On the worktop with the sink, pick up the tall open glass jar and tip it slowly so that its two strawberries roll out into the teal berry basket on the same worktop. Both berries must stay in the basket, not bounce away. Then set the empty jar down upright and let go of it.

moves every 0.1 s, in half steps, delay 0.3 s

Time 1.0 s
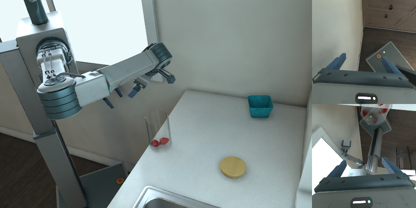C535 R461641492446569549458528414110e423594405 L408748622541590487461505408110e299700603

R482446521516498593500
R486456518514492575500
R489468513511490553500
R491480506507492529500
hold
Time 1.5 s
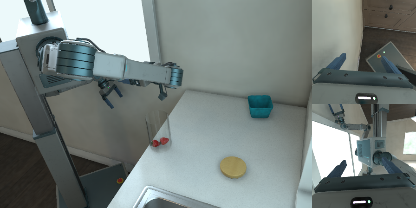C535 R456629498421509561439499421110e437575418 L408748622541590487461505408110e299700603

hold
hold
hold
hold
hold
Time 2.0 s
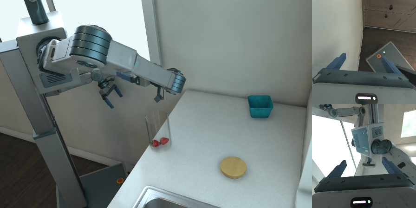C535 R455626499419492558443491418110e446570426 L408748622541590487461505408110e299700603

R495496503
hold
R492496502
hold
hold
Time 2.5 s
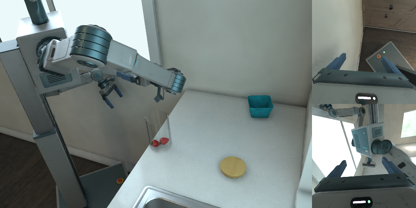C535 R455626499419492558443491418110e446570426 L408748622541590487461505408110e299700603

hold
hold
R498500500
R498502500
R498502500
hold
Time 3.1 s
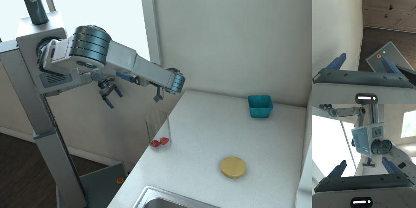C535 R455626499419492558443491418110e446570426 L408748622541590487461505408110e299700603

hold
R495468489509504510500
R495440472518506523500e457546442
R492424459525506529500e444566427
R490428451527502528500e442578430
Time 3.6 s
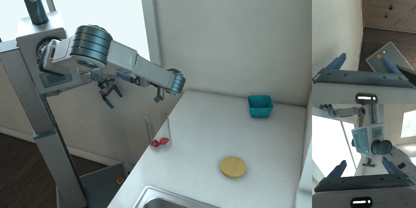C535 R455626499419492558443491418110e445571425 L408748622541590487461505408110e299700603

R488436449527498528500
R488442451527492526500
R487452454524488523500
R487460456522486522500
R486468460521486520500
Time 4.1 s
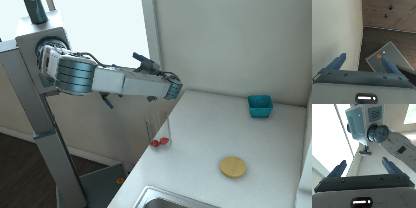C535 R454613490424467556442494419110e434585412 L408748622541590487461505408110e299699603

R485472462519484518500e455638476
R484478469516482515500
R485484471515476513500
R486488475513472509500
R487490480510472508500
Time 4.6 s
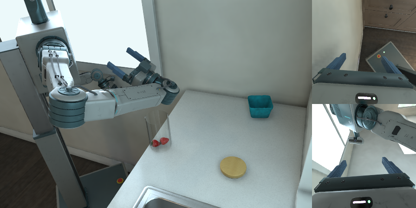C535 R452604480426445540452500412110e422615404 L408748622541590487461505408110e299699603

R491494490507480504500
hold
hold
hold
hold
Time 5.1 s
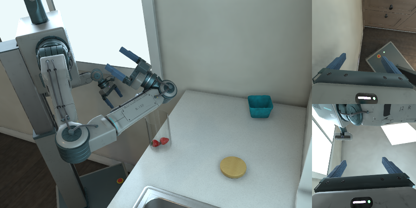C535 R449602475424438522469505405110e420637407 L408748622541590487461505408110e299699603

hold
R495488505506488515500
R495480505512474532500
R499474502516450550500
R503474497520430557500
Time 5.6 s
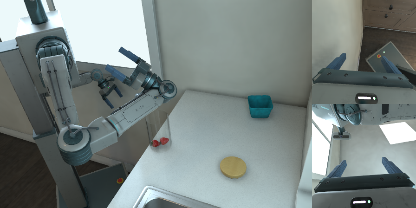C535 R449602475424438520470506405110e420639408 L408748622541590487461505408110e299699603

R504480491521408553500
R505488488520394540500
R505500488518384523500
R506512492520382507500
R507534496523384494500
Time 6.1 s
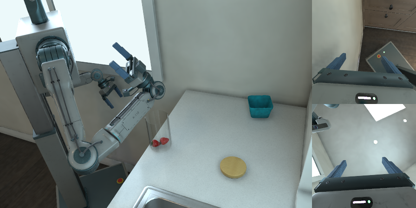C535 R450597474449415484508514401110e416670422 L408748622541590487461505408110e299699603

R511554502528388487500
R516582508533394484500
R521604518538402485500
R524622525541410490500
R524632531540416497500
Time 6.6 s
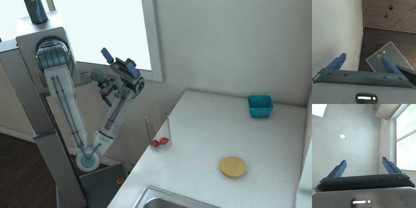C535 R452603472491420441581529449110e403701457 L408748622541590487461505408110e299699603

R525636537538418503500
R524638540535416508500
R520640542538414514500
R515642544542412519500
R506644544549418525500
